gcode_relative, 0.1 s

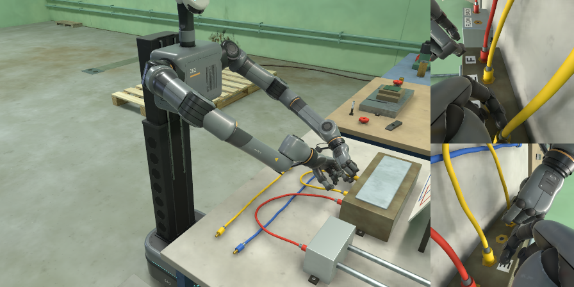R 723 -22 96, 74 -10 -66, 6 99 -9, 17, tips 17 23 108, 26 69 109, 6 44 75, -13 40 67. L 746 147 44, 75 12 -65, -21 97 -7, 5, tips 16 -30 108, 25 -58 109, 6 -45 64, -14 -43 56. Base. Camera 974 -1032 795, -54 70 -48, 80 60 -2

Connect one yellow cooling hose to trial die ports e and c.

T1 G91 G1 X0.0 Y0.0 Z0.0 A0.0 B0.0 C0.0 S17.1
T2 G91 G1 X2.4 Y-0.3 Z-0.3 A0.0 B0.0 C0.0 S0.0
